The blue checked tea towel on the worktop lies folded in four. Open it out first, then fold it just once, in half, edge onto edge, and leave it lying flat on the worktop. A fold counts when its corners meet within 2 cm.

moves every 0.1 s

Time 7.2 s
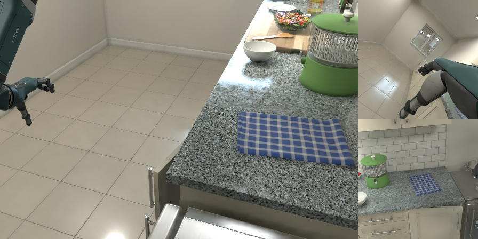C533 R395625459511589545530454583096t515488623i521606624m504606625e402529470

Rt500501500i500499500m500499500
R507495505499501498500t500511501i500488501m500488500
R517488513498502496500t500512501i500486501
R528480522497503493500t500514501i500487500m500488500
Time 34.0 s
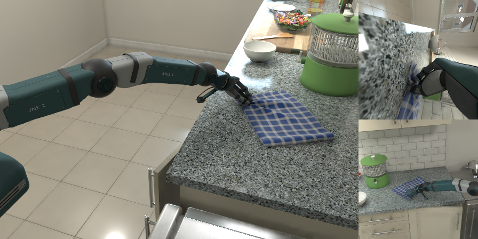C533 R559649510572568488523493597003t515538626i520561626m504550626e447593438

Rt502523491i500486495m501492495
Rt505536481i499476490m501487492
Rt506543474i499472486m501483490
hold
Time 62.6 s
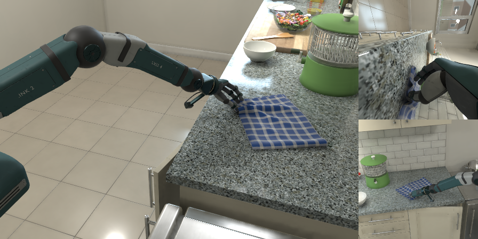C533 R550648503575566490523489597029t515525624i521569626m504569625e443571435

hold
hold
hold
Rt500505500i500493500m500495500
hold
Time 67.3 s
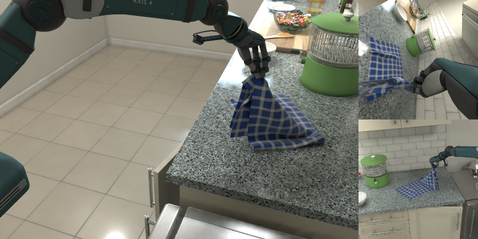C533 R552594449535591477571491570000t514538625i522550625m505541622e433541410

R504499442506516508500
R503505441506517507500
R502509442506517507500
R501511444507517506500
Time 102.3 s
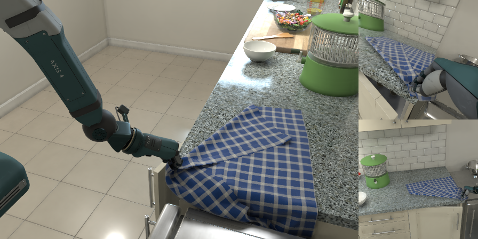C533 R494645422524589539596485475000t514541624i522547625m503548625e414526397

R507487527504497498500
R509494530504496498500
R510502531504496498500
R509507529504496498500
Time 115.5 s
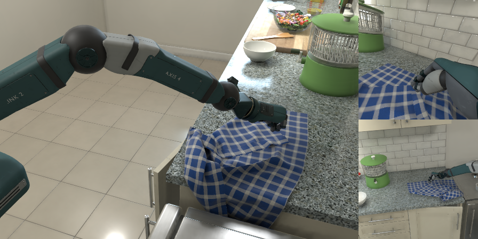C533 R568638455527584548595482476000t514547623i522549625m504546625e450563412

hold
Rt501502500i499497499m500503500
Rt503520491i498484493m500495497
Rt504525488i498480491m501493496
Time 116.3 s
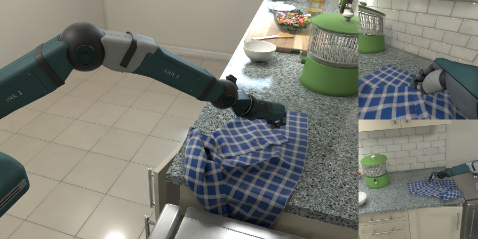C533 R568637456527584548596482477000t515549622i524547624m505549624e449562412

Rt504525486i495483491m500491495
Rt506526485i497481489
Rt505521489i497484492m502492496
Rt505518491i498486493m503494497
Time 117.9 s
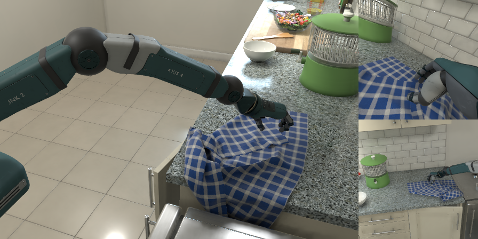C533 R567640455519592535598483491040t515519624i522575626m504575626e451565412

R500504499492494502500
R500504499493494502500
R499504499493494502500
R499504499493494502500
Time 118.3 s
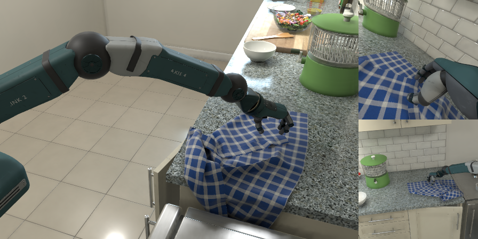C533 R567642454514596526599485501041t515519624i522575626m504575626e452567412

R499503500493494502500
R499504499493494503500
R500504499493494503500
R500504499493494502500
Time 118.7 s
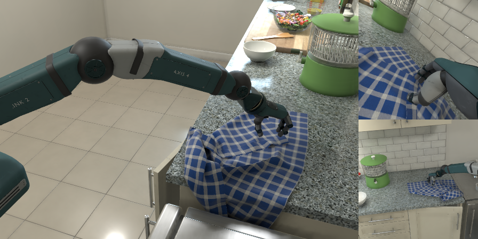C533 R567644453508598517599490511041t515519624i522575626m504575626e453570413

R500503499493493502500
R500504499493493502500
R501504500493493502500
R501504500494494502500
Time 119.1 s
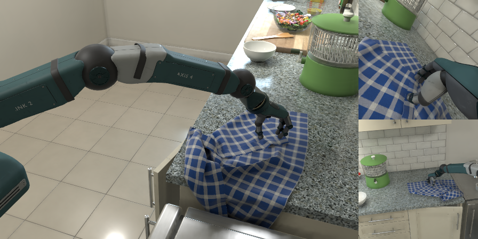C533 R567645452505600507598494521041t515519624i522575626m504575626e455575414

R500504500494494503500
R500503499494494502500
R500502499496496501500
hold
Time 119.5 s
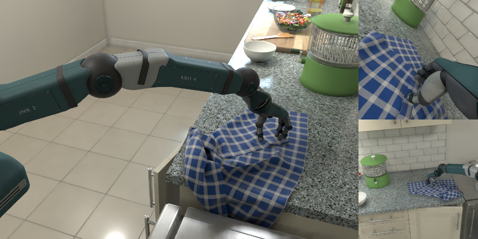C533 R567646452501600500596499529041t515519624i522575626m504575626e456579414

hold
hold
R500503501
R500505501
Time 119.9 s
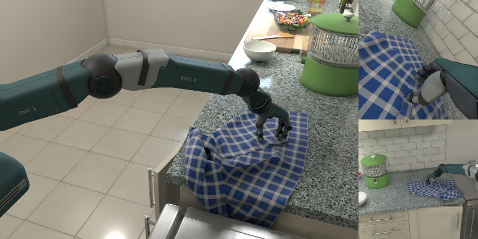C533 R567647452501600500596499529041t515519624i522575626m504575626e456580414

R499507500
R499506500
hold
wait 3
R500502500
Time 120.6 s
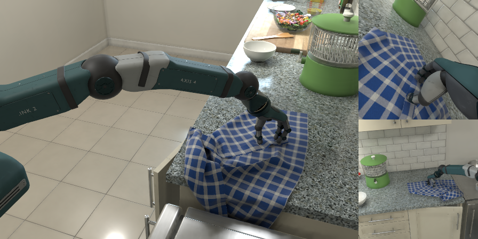C533 R566649452501600500596499529041t515519624i522575626m504575626e456580414

R499503500
Rt499499501
hold
Ri499500499m500500499
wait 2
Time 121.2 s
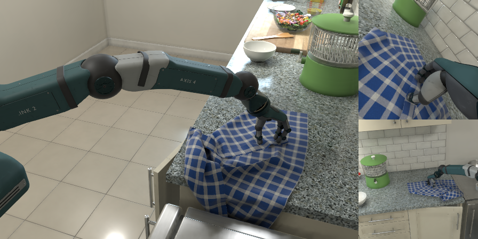C533 R566649452501600500596499529040t515519625i521575625m504575625e456580414

hold
Rt500498500
Rt500505500i501496501m500496501
hold
Rt500506499i500496500m500496500
Rt500506500i500494500m500494500
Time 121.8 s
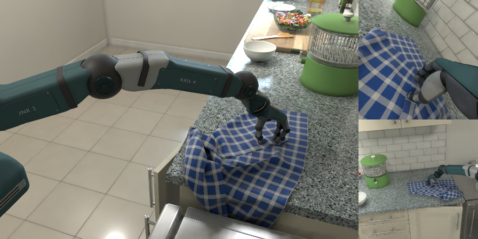C533 R566649452501600500596499529034t515523625i521572626m504571626e456580414

Ri500494500
Rt500504500i500495500m500495500
Rt500506500i500494500m500494500
Rt500506500i500494500m500494500
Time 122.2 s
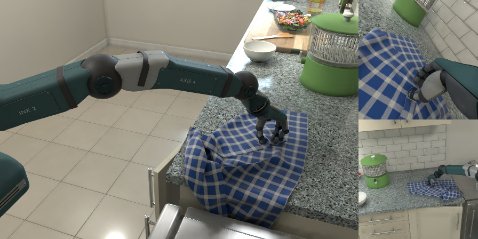C533 R566649452501600500596499529024t515526625i521565626m504565626e456580414

Rt500506500i500494500m500494500
Rt500507500i500494500m500494500
Rt500508499i500494499m500494499
Rt500508499i500493499m500494499
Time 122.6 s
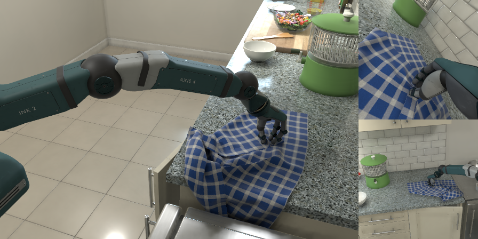C533 R566649452501600500596499529011t515532625i521558626m504558626e456580414

Rt500508499i500494500m500494500
Rt500503499i500495500m500495500
Ri500493499m500494499
Ri500496499m500493499
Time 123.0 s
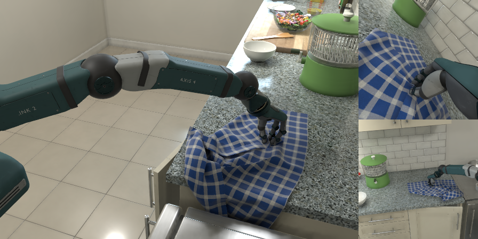C533 R566649452502600500596498529006t515533625i522554626m504553626e456580414

hold
Rt500509498i499495498m501498499
Rt501513497i499492498m501498498
Rt502524492i498486494m501494496
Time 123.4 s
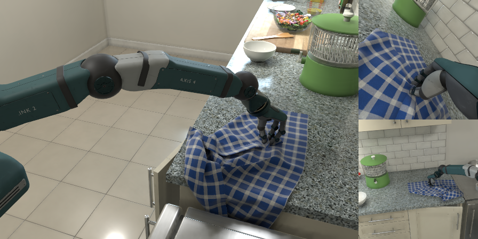C533 R566649452502600500596498529002t515534625i521552626m504551626e456580414

Rt504536483i497477488m501489493
Rt505542477i497472484m501486492
Rm500486492
Rt505541477
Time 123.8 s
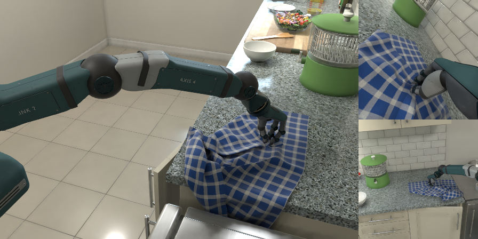C533 R566649452502600500596498529000t516537624i521550625m504550625e456580414

hold
Rt505541477i497473485m502486492
hold
R499502500499500501500i497472484
R497495501499499501500t505542477
R494488504
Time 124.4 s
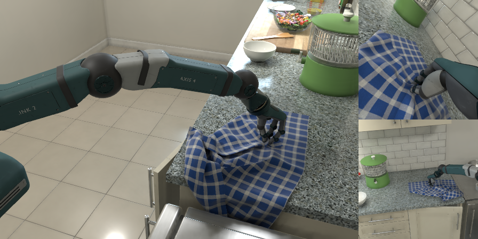C533 R566648452501600500595499530000t516537624i521550625m503549625e456579414

R492482505500499500500
R491481505500499500500
R491481506
R492483506500499501500
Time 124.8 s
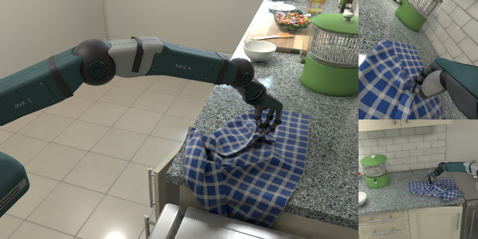C533 R562640455501600500595499531000t516537624i521550625m503549625e453572415

R495489504
hold
R500500501
hold
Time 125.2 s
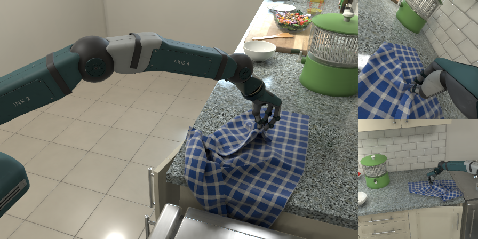C533 R561638456500600500595500532000t516537624i521550625m503549625e452570415

R501502500
R505509499
R510516497500501500500
R513520497
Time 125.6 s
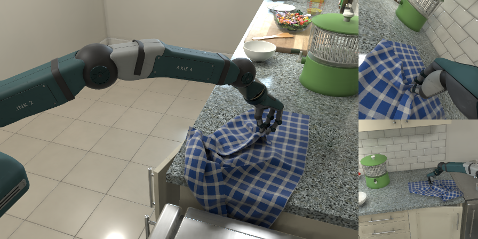C533 R564643455500600500595500531000t516537624i521550625m503549625e454574415

R512517498
R507511499
hold
hold
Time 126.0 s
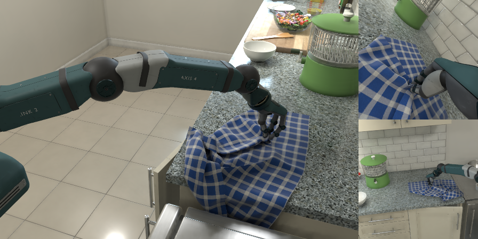C533 R566646455501600500595500531000t516538624i521550625m503549625e456582415

hold
hold
R501504500
R501507500
R501509500
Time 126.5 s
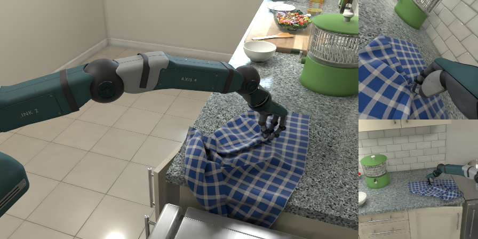C533 R567647455501600500595500531000t516538624i521550625m503548624e457583415

R501509500m502487493
R501507500
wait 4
R500505500
R500506500
